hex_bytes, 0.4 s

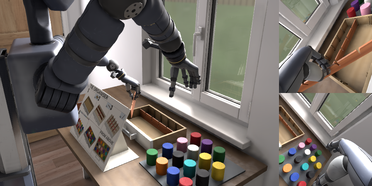R 142 346 874, 0 100 0, 63 0 77, 96, tips 15 -12 123, 21 106 124, 4 106 125, -13 107 122, -28 104 102. L -43 601 1400, 7 100 -2, -99 8 7, 0, tips 15 -41 124, 23 -53 125, 7 -54 124, -10 -42 56, -22 -42 51. Camera 753, -1 38 93, 100 2 0

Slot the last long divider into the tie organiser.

800800800800800800000800800800800800800800800800800800800800800800A1A69F8397F47C0546FFF800800800800800800800800800800800800800800800
